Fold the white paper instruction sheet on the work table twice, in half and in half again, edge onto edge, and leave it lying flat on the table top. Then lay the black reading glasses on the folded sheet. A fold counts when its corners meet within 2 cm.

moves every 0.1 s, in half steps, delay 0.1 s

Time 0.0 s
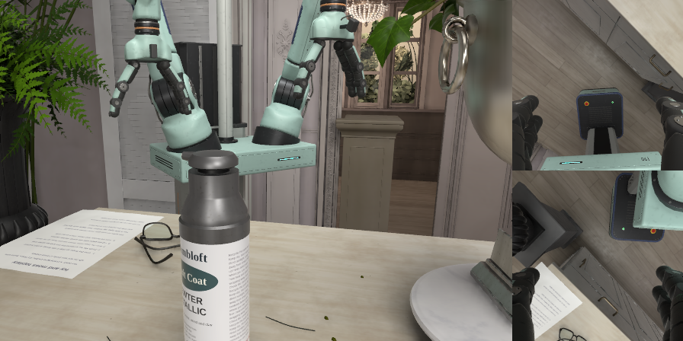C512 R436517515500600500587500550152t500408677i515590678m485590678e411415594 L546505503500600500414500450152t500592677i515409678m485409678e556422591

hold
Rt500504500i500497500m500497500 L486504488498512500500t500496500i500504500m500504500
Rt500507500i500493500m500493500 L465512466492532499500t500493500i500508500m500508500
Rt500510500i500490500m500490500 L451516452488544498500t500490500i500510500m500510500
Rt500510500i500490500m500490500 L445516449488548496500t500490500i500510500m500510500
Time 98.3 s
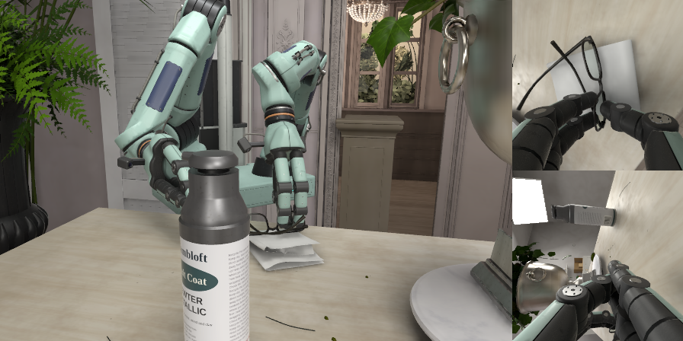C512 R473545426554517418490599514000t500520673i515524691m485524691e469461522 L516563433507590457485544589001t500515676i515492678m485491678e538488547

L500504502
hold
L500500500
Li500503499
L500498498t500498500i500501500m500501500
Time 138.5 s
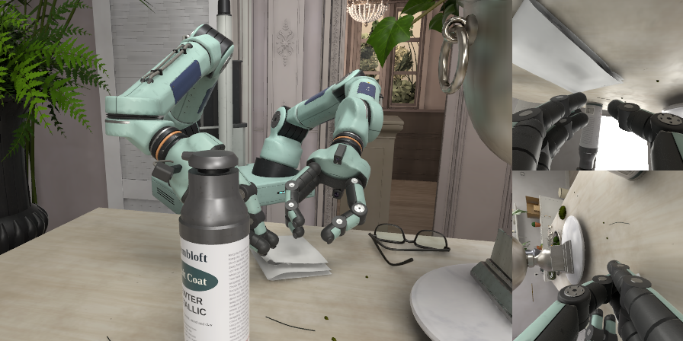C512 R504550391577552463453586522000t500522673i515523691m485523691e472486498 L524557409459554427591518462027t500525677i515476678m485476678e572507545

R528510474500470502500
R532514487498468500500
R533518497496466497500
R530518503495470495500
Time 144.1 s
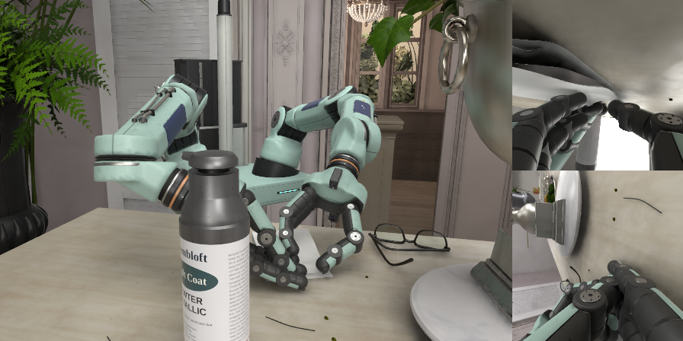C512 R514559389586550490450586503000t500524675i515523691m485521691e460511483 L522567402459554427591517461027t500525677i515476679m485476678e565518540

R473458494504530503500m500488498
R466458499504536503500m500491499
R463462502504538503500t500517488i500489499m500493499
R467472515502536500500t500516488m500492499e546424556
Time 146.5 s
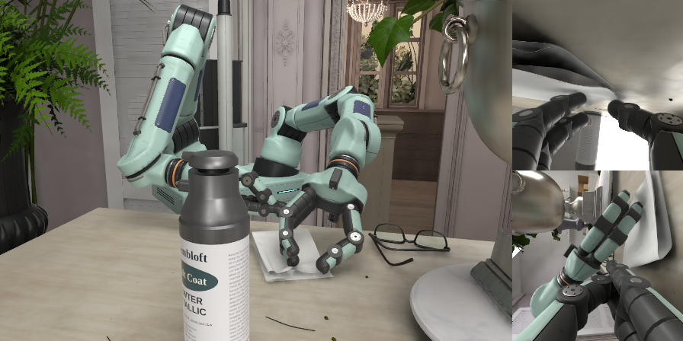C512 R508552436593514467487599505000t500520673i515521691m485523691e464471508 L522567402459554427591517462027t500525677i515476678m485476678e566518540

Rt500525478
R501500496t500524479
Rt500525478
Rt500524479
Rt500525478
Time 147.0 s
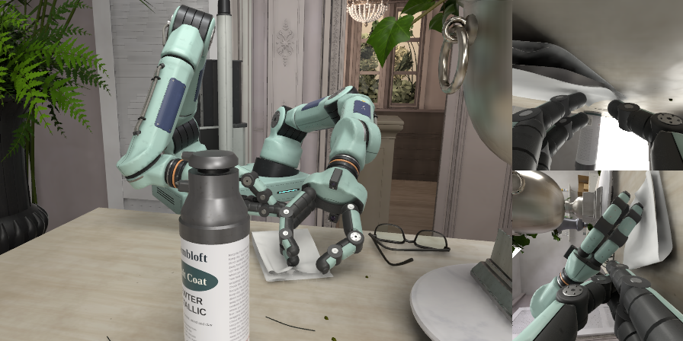C512 R508552435593514467487599505000t500521673i515521691m485523691e464471508 L522567402459554427591517462027t500525677i515476678m485476678e566518540

Rt500524479
R504502499500498500500t500525478 Li500500499
R512508498500496500500t500524479
R521514495498494498500t500525478
R520518491498492498500t500524479
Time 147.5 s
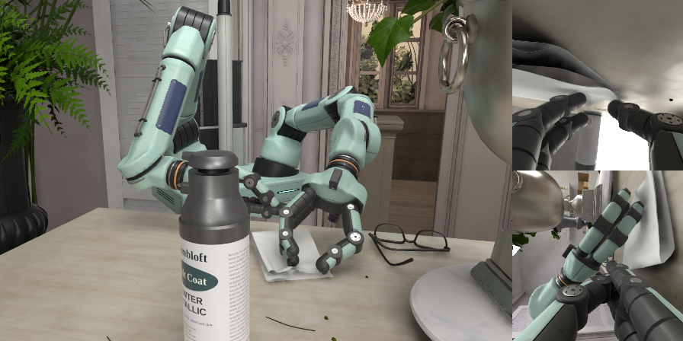C512 R511553435594513469487599504000t500521673i515521691m485524691e465473506 L522567402459554427591517462027t500525677i515476677m485476678e565518540

R514518488t500525478
R508520487t500524479 Li500501501
R510518487t500525478
R506518489500500500500t500524479e510522487
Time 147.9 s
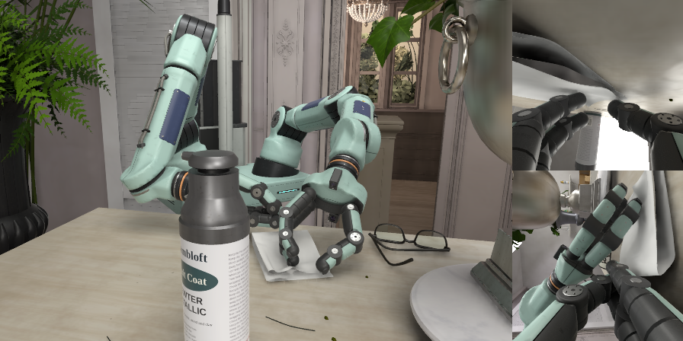C512 R513557432595512472488599503000t500521673i515521691m485524691e466478502 L522567402459554427591517462027t500525677i515476678m485476678e566518540

R504518490t500525479e510520487
Rt500524479
Rt500525479
Rt500525481i500493499m500495499
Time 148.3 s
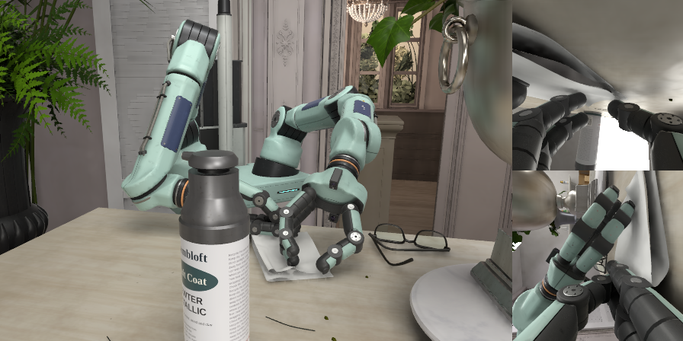C512 R514560431595512472488599503000t500521673i515521691m485524691e467480501 L522567402459554427591517462027t500525677i515476678m485476678e566518540

Rt500527481i500492499m500494499
Rt500526482
Rt500523484i500489498m500492499
R500500502t500523483i500489498
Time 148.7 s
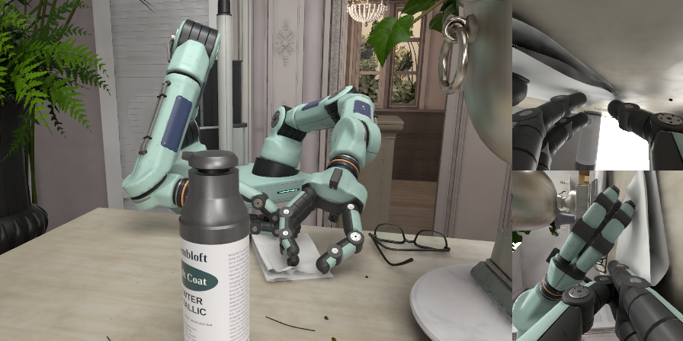C512 R514560431595512472488599503000t500523675i515524691m485525691e467480501 L522567402459554427591517462027t500525677i515476678m485476678e566518540

Rt500523483
Rt500522485m500491499
Rt500523484i500487498
Rt500522485
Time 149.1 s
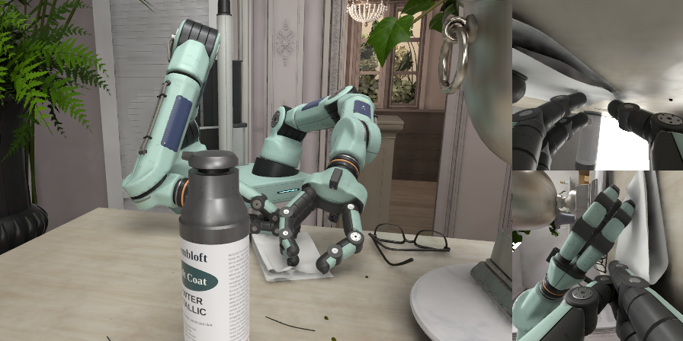C512 R514559431595512472488599503000t500523675i515525691m485525691e467480501 L522567402459554427591517462027t500525677i515476678m485476678e566518540

Rt500521486m500490499
R500506498
R501512496t500520487
R501516494t500519487
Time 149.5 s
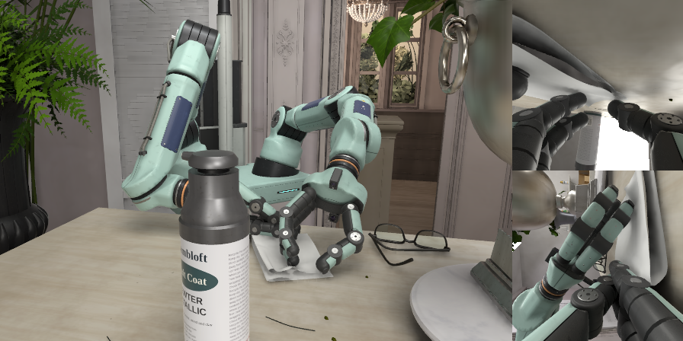C512 R514561431595513472488599503000t500524675i515526691m485526692e467481500 L522567402459554427591517462027t500525677i515476678m485476678e566518540

R501516494i500485497m500489498
R501516496t500518488i500483497m500488498
R500516500i500482496m500486498
R500514500i500480496m500487498
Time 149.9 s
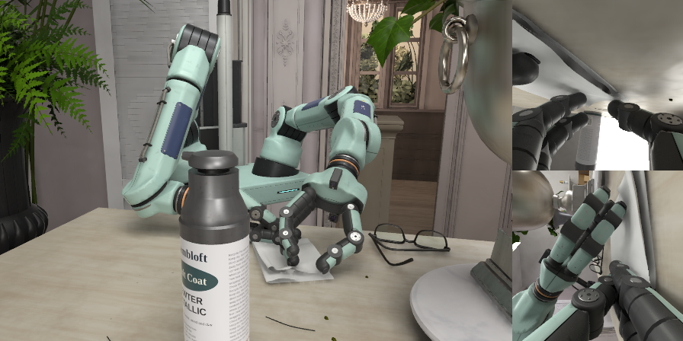C512 R514563430595512472488599503000t500524675i515526691m485524691e467483499 L522567402459554427591517462027t500525677i515476678m485476678e566518540

Ri500479495m500485497 Li500500499
Rt500521486i500478494m500483496
Rt500524483i500477494m500482496
Ri500477493m500481495
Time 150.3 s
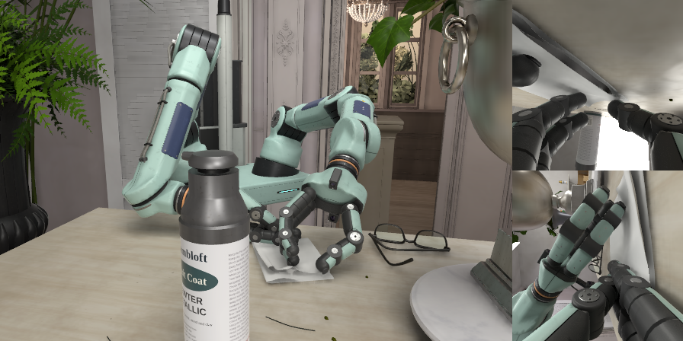C512 R514563430595513472487599503000t500524675i515521690m485523691e468483499 L522567402459554427591517462027t500525677i515476677m485476678e565518540

R498514500i500481494m500479495
R498514500t500519487m500474493 L500500498
R496512499t500518488i500481495m500472492 L500494498i500500501
R496508499i500480494m500471492 L498486498
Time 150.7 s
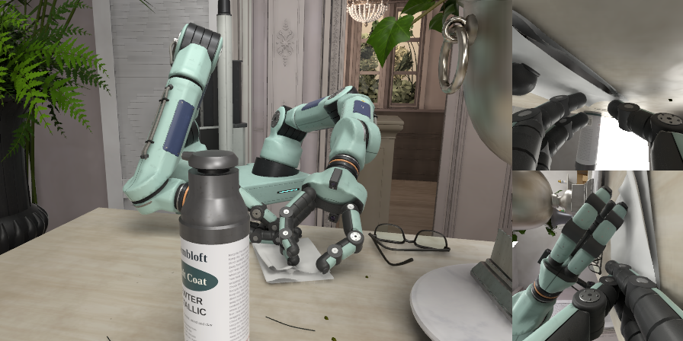C512 R514563430595514472486599503000t500524675i515520690m485521690e468482500 L522566402459554427591517462027t500525677i515476678m485476678e565518540

R496506499i500479494m500471492 L498478498
Rt500518488i500477493m500470491 L500476498
R498506500i500476493m500485497 L502484498
Ri500475493m500489498
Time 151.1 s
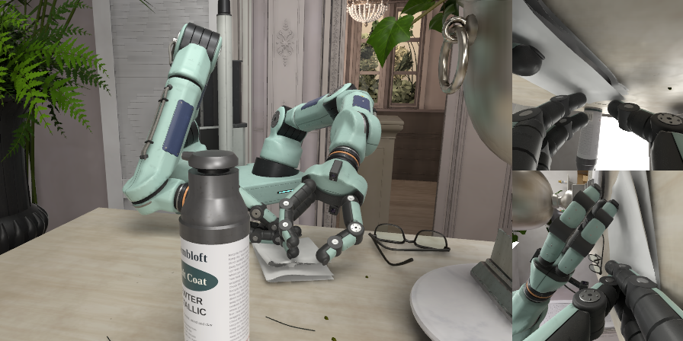C512 R514562430595514472487599503000t500524675i515520690m485521690e468482500 L522562402459554427591517462027t500525677i515476678m485476678e565516540

R498506500m500490498
Ri500472492m500489498
R498506502t500518488m500487498 L498498500
R494506509i500470492m500486498 L498492500
R493506519i500470491m500484497 L500486500
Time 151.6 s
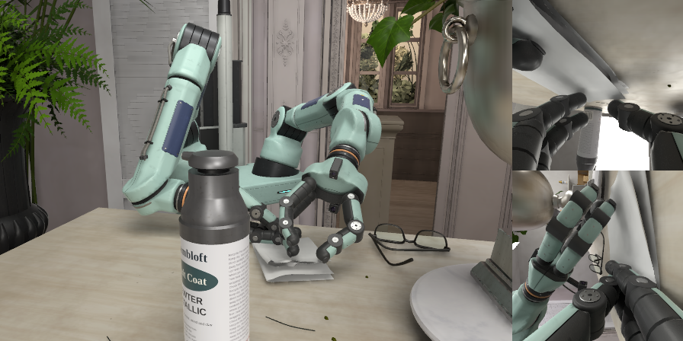C512 R513563431595513472487599503000t500524675i515520690m485524691e468482500 L521561402459554427591517462027t500525677i515476678m485476678e565516540

R494504527i500469491m500487498
R493504533i500467490m500493499
R492504535t500518488
R492504537i500465490m500493499
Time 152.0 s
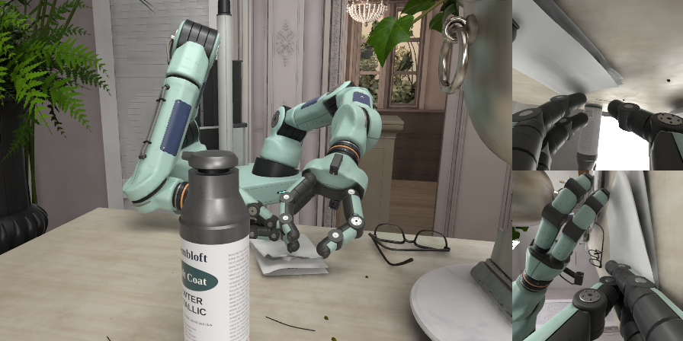C512 R512563438595513471487599503000t500524675i515520690m485524691e467480501 L522560402459554427591517462027t500525677i515476678m485476678e565515540

R494504536i500464489m500489498
R495502534i500462488m500487498
R494502527i500459487m500489498
R495502521i500458486m500487498
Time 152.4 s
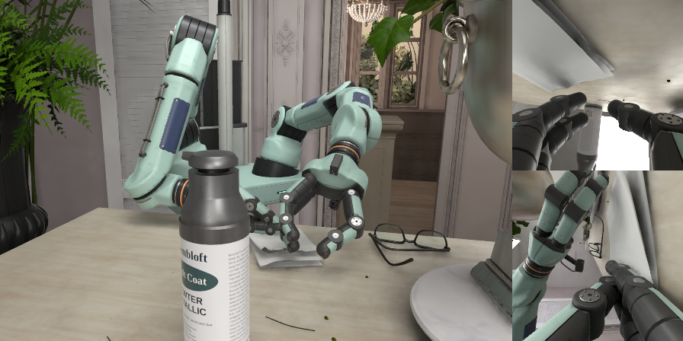C512 R511563443595513471488599503000t500524675i515520691m485524691e466477503 L522560402459554427591517462027t500525677i515476678m485476678e565515540

Ri500457485m500486497
R499502504i500456484m500484497
R500502502i500455484m500483496
Ri500453483m500482496
R502502500i500452482m500480495 L500498500
R510502498m500476494 L500490500
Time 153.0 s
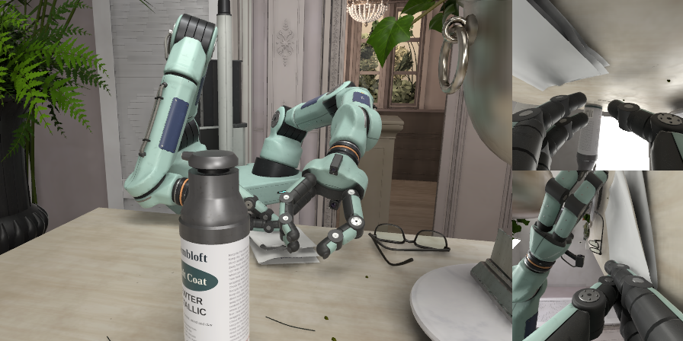C512 R511563445595513472488599503000t500523676i515519690m485521691e466477503 L522560402459554427591517462027t500525677i515476678m485476678e564515540

R521502495i500450480m500475493 L504484501
R529502494i500449479m500474493 L514482502
R531502493m500473493e522510501 L525484506
R529502494m500472492 L537490510
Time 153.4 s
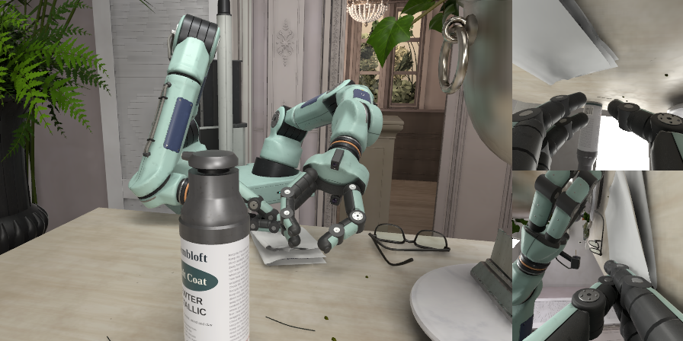C512 R515563444595513472487599503000t500523676i515518690m485520690e469477504 L523557402459554427591517462027t500525677i515476678m485476678e566513541

R523496496i500450479m500474493 L543496511
R511474496i500450478m500472492 L541502510
R496456487500496500500i500454482m500484496 L529502509
R481450469501490506500i500483496m500491498 L517498505
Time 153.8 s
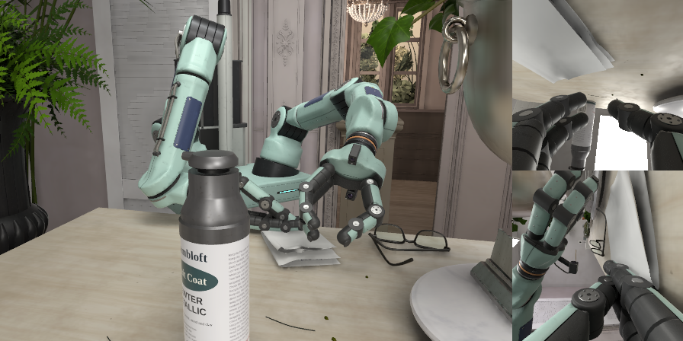C512 R518560442595513472488599504000t500522676i515517690m485520690e469475506 L532557404459554427591517462027t500525677i515476678m485476678e572512544

R472458449502484510500i500491498m500494499
R464470434502480512500t500519487i500492499m500495500
R463480429502478512500t500517487i500493499m500494500
R466488430502478512500t500517487i500494499m500494499
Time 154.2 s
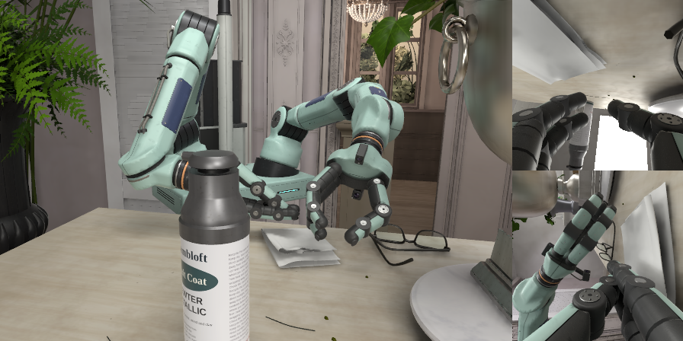C512 R512552431597521485480598503000t500525675i515524691m485526691e464477502 L533556405459554427591517462027t500525677i515476678m485476678e572512544

R474496435500482510500t500517486i500490499m500490499
R479502438501484508500t500519484i500492499m500491499
R481502442501486508500t500519484
R482502449499486508500t500519483i500490499
